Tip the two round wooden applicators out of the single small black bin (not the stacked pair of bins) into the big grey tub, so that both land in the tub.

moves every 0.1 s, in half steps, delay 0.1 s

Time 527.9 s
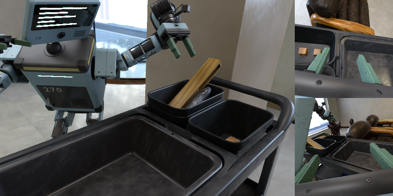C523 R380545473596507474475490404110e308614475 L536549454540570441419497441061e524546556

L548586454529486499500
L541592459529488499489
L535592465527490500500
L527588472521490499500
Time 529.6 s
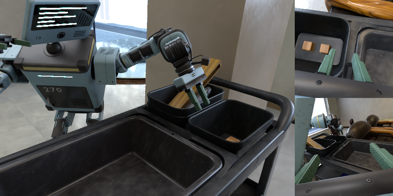C523 R380545473596507474475490404110e308614475 L551590438546583470427516433038e522546531

L518576469
L520572476
L518564484
L516552492
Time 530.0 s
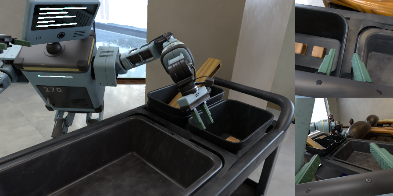C523 R380545473596507474475490404110e308614475 L556608431547583471428517433038e523552523

L514540495e500510490
L509526498
L505516497
hold
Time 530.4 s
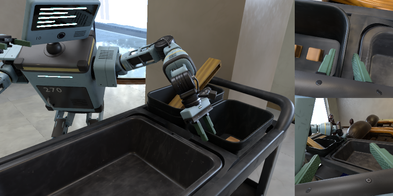C523 R380545473596507474475490404110e308614475 L558615430547583470428517433038e523554522

hold
L500500500500500500462
hold
hold
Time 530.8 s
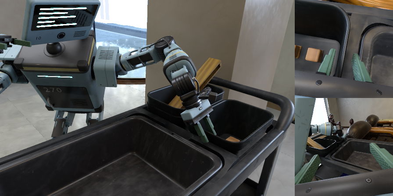C523 R380545473596507474475490404110e308614475 L559616430547583470428517433031e523554521

hold
hold
hold
hold
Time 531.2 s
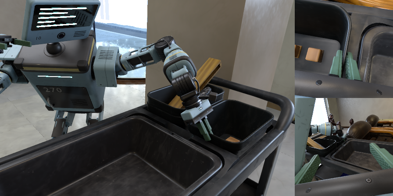C523 R380545473596507474475490404110e308614475 L559616430546583470428516433009e524554522

hold
L502490500
L502476499
L503454497
L500436498
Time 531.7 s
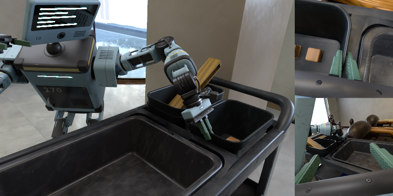C523 R380545473596507474475490404110e308614475 L559614430545584469428514432009e524554522

L500416500504500493500
L500406500
L500406500
L500414500
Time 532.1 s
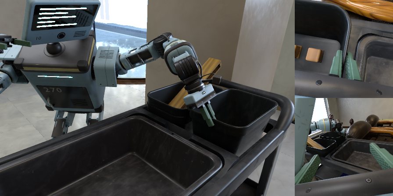C523 R380545473596507474475490404110e308614475 L559598429546583470428515432009e521549522

L500428500
L502448500
L502472500
hold
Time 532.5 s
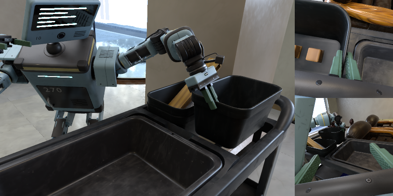C523 R380545473596507474475490404110e308614475 L560583429546583469428515432009e518544521

L500496502
L500496502
L500496502505500495500
hold
